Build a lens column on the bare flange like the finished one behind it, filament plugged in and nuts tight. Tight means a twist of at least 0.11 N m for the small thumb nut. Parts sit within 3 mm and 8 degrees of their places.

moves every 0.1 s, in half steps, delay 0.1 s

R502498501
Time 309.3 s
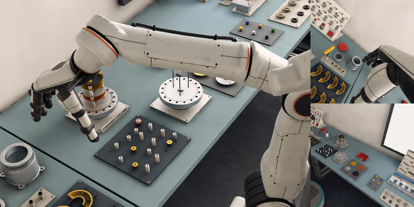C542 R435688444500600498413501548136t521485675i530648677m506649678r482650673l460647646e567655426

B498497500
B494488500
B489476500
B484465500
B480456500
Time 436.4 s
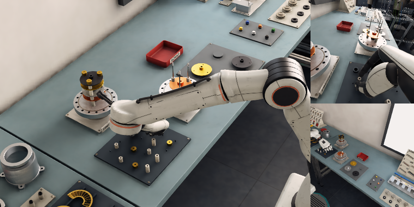C542 R473769520469590531570500572004t522547676i523583678m509562606r486557593l470555584e568683466

Rt499504500i500494500
Rt499505500i501494500
Rt499502499i500497499
R503502502t500505498i501494497m500500498r500500499l501500499
R503498502t500509497i501491496m500499495r500500496l501501496
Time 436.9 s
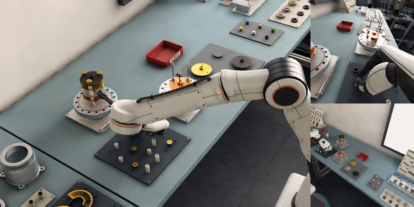C542 R473769520469590531570500572000t522548677i523578679m509562606r486557593l470555584e568683466

R503488502t500511497
R503464502500502500500t500509498i501493498m500500495r500500496l501501496
R508438507500504500500t500505499i500496499m500500495r500500496l501501497
R526418519500508500500t500504499m500500496r499500496l500501497
R543412534500510500500t500505499i501495498m500500496r499501496l500501497
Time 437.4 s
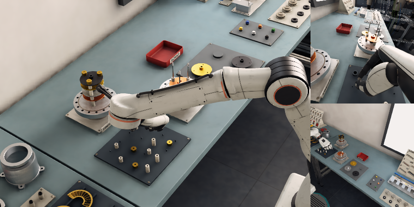C542 R474762521469590531571500571000t522549676i523578678m509561598r486557588l470557579e569682466

R554420542500510500500i501493498m500501497l500501497
R561428546500512500500t501507498m500501496r500501497l500501497
R563428547500512500500t501509497i501492497m500501496r500501497
R562424549501512498500t501510497i501491497r500502497l500501498
R559426550501512498500m500501497
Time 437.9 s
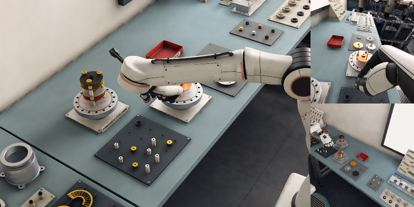C542 R488740532472590533577501564000t522549676i523577678m509563592r486558582l469559574e581677468

R559432550501512498500r500502498
R567444556501512498500r499502499l500500499
R570462558503512499500
R557496546503510499500
R538522531501508498500
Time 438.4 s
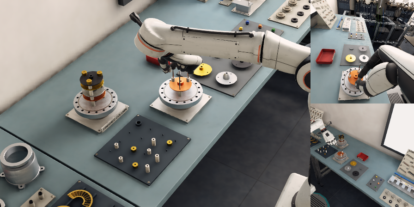C542 R505724546476590536583500556000t522550676i523577678m509564589r485561580l468559572e589675470

R519524515
hold
hold
Rt501506499i501494498
Rt501504499i501496499m500500501r500500501l501499501
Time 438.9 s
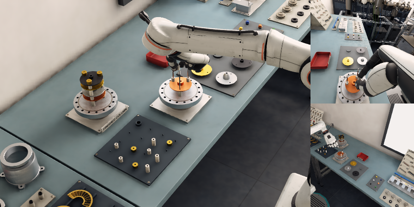C542 R510728550477590537585500553000t522550676i523577678m509564589r485561580l468559572e591674470

R506504501m500499503r500499502l501499502
R511508501m500499504r500499503l501499503
R509512500r500499503
R504512500
R502510501
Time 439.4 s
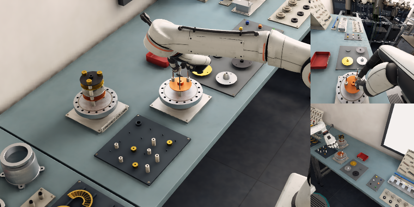C542 R511729550477590537585500553000t522549676i523578679m509563593r486560583l469558575e592674470

hold
Rm500500501l501499501
hold
R502502501
R502518501
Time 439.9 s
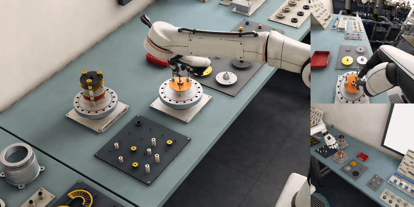C542 R511731550478590537585500553000t522549676i523577679m509563594r486559584l469557576e592674470

R500538500
R502556501t501506498i500496498
R502564501t501505499
R503556502
R504542500t501504499i500497499
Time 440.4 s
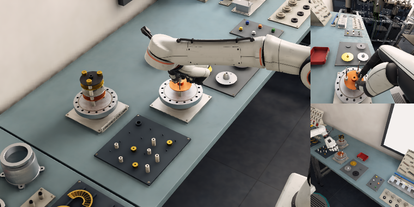C542 R511742550478590537585499552000t522549676i523577678m509563595r486559584l469557576e591674470

R504524500t500502500i500499500
R503510499t500500499i500501500
R503500499t500499500i500501500
R503496499t500498500i500502500
Rt500498500i499503500
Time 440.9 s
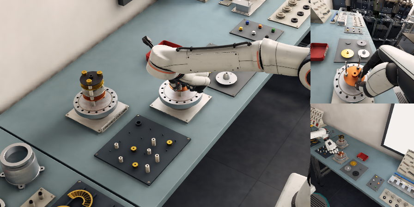C542 R511749550478590537585499553002t522547676i523578678m509563595r486559584l469557576e590675470

Rt500495500i499508500m500500502r500499502l500500501
Rt500495500i499510500m500500503r500500503l501498503
Rt500498500m500500503r500500503l501499506
R503494499t500501500m500500503r500500503l501499505
R503476499t500502500m500500503r500500503l500500504
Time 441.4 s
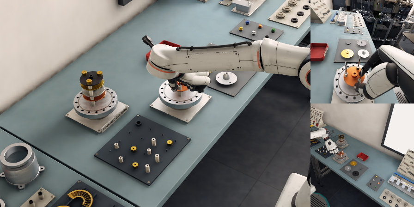C542 R511748550478590537585499553012t522542677i522587678m509563598r486559587l470556580e591674470

R501452498m500500503r500500503
R499430497m500500503r500500503l501500502
R499418497m499500503r500499502l501500501
R502424497r500499502
R502438497m500499502
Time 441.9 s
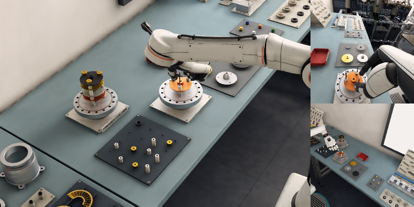C542 R511734550477590537585500553011t522543677i522589678m509563602r486559592l470555584e592674470

R501464498m500499502r500499502
Rr500499501
Rm500500501
hold
Ri499501500
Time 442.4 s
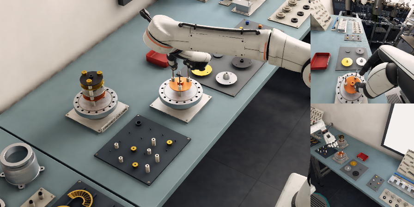C542 R511726549478590537585500553011t522543677i522589678m509562605r486557594l470555584e592674469

Rt499494501i500509502m500500506
Rt499476504i501525504m498503528
Rt500457502i505542502m497532558
Rt501453497i509539498m500576561
Rt501466495i506528496m501571537
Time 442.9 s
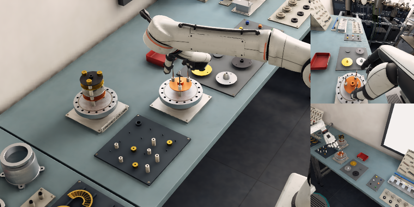C542 R511726549478590537585499553073t521509680i525626682m507581656r486557594l470555584e592674469

Ri506517496m502545510
Rm501520500
Ri503503499
R503494502t500502501i501495501m501497499
R515478513497496498500t500508501i500489501m500489499
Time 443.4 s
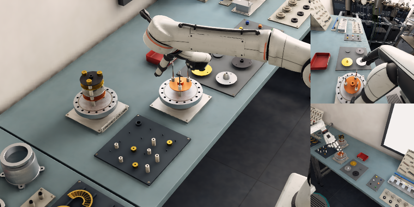C542 R511726549478590537585499553136t522484675i533648677m509648678r486557594l470555584e592674469

R530464528493492496500t500512502i500486501m500488500
R557472549488490493500t500513501i500489500m500488500
R578494565484486491500i500490499m500487500
R586524572485484489500i500490500m500488500
R582546567487486490500t499504498i500489500m500488500
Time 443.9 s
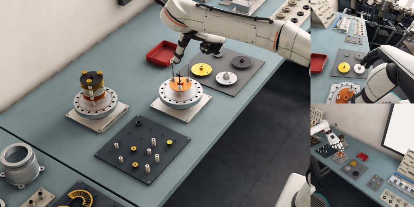C542 R522721559480594527580500559107t522500678i533629678m509629678r486557594l470555584e597673470

R576560561486486488500t500510499i500489500m500495500
R570564558487486486500t500512500i500496500m500495500
R566566558489486487500t500512500i500497500m500497500
R568570559489486487500t500503500i500497500m500496500r500500499
R562576553489486487500t500501500i500498500m500499500r500500501
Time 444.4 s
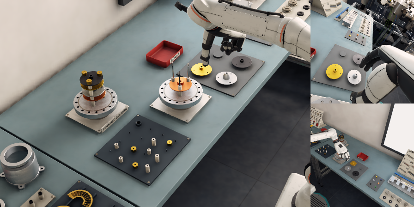C542 R544739578489599509570501572080t521515676i533616678m509616678r486557594l470555584e601673472

R552580546490486485500t500501500r500500501
R532574529494490487500t500506500i500499500m500498500r500500499l500500499
R514564515496492491500t500502500i501500500m501500500r500500499l500500501
R502538504t500502500i500499500m500499500l501500500
R500512500i500501500m500501500r500500501l501500500
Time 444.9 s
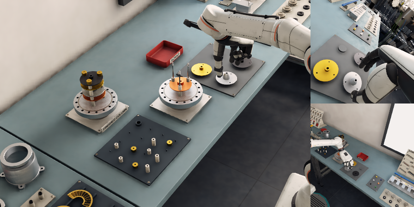C542 R553758587498600500562501579076t521518676i534614678m509615678r486557593l470555585e598674478

hold
hold
R502518501
R501538503
R501540503
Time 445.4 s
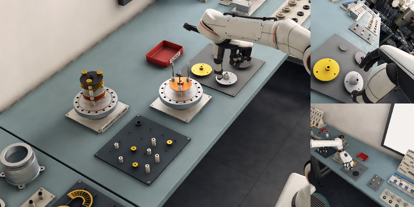C542 R553761588499600501562500578076t521518676i534615678m509615678r486557594l470555584e597674479

R503530499t500503500i500497500m500497500
R501514498t500505500i500495500m500495500
Rt500505500i500495500m500495500
Rt500504500i500495500m500495500
R500498500t500504500i500495500m500495500
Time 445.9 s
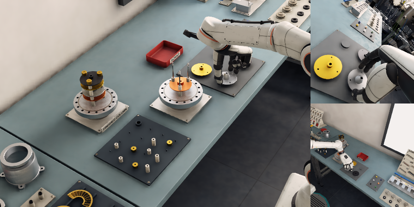C542 R553766588498600501562500578066t522523676i534610678m509610678r486557594l470555584e596675480

R500498500t500504500i500495500m500495500
R500496500t500504500i500495500m500495500
Rt500504500i500495500m501500500
Rt500504500i500495500m500501500
Rt500499500i500495500
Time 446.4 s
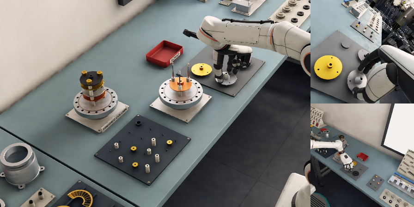C542 R553766588498600501562500578054t522528677i534602678m509605678r486557594l470555584e596675481

R501498498i500495500
Rt500505499i500497499m500497499r500500499
Rt501518497i499493498m500492498r500501496l500501497
Rt502529494i498488497m500487497r500500496l501500496
Rt502532492i498486496m499486496r500500496l501501496
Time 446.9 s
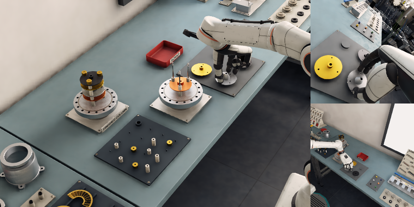C542 R553766588498600501562500578052t521528677i534599678m509604677r486557591l470556582e596675480

Rr500500496l501501496
R501496498t503531493r500500496
R501494498r500501496l500501497
R503490499m500497499r500501496l500501497
R502486501500498500500
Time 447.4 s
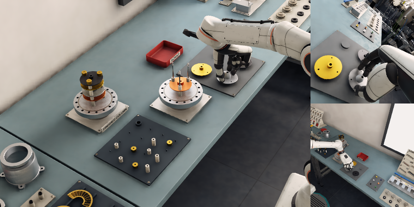C542 R553765588499600501562500578042t519535676i535606679m508591674r486558585l470557577e596675480

R501470498500490500500r499501496l500501497
R498454496500482500500
R493442492500472500500
R484442488500464500500r500502498l500501499
R475446483500462500500
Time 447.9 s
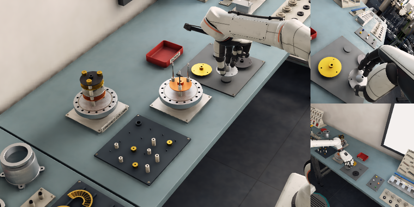C542 R552755588499600500548500588042t519535676i535606679m508591674r486559581l469559573e600674476

R470450481499462502500
R467454477501462503500
R468456475501462503500
R467456477502462501500
R463454479499462502500
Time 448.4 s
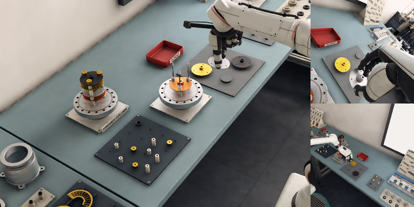C542 R542743583499600500513500599042t519535676i535606679m508591674r486560580l469560572e606672468

R463458479499464502500
R463458479499464502500
R467456477501462503500
R468456475501462503500
R466460474499462502500
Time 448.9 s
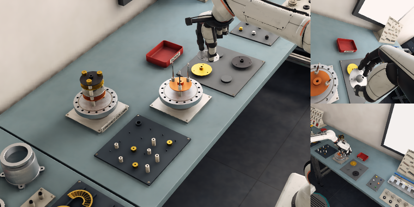C542 R531731577500600500477500597042t519535676i535606679m508591674r486560579l469560572e609672464

R459462475499462502500
R456468473499462502500
R455474470498462503500
R453482469498462503500
R453488466499462502500
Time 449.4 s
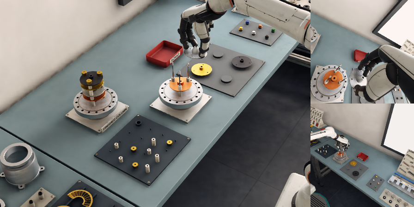C542 R520723571500600500447500585042t519535676i535606679m508591674r486560579l469560572e609672464

R451494465499464502500
R453500466498464503500
R463518477496466502500
R475530488497472501500
R489524496499486502500
